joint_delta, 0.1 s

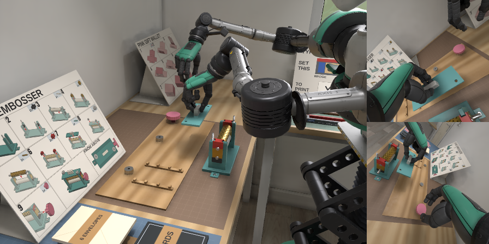R joints 69 66 -44 86 103 -78 -47, 552 -340 914, 0 1 -100, 50 87 1, 28, tips 15 25 124, 23 69 126, 6 68 126, -10 40 66, -21 39 60. L joints 92 10 -82 97 45 -86 73, 511 -121 890, 1 -1 -100, -98 21 -1, 8, tips 16 -34 124, 24 -57 125, 6 -57 125, -10 -43 56, -22 -42 51. Torso joints 181. Base. Camera 459 859 1295, 9 -90 -42, -99 -10 1

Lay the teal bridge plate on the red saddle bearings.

R500500500501499500501499t499499500i500500500m500500500r500500500l500500500 L504556514628519436545492t503474489i498512494m499512494r500500500l501500500
